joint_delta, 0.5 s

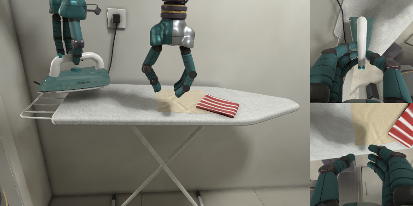R joints -64 82 -23 60 14 56 55, 530 490 999, 2 0 -100, 99 -13 2, 48, tips 0 -39 231, 37 37 235, 0 37 235, -37 37 235. L joints 76 6 4 132 -16 24 61, 160 638 1060, -1 -1 -100, 50 -87 0, 23, tips 0 28 231, 37 -23 234, 0 -24 234, -37 -24 234. Torso joints 242. Camera 392 -201 1262, 12 89 -43, 99 -10 7

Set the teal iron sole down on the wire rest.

R500500500501500499500501t500499500i500501500m500501500r500501500 L538484512511525503242485t500484494i500508497m500508497r500509497
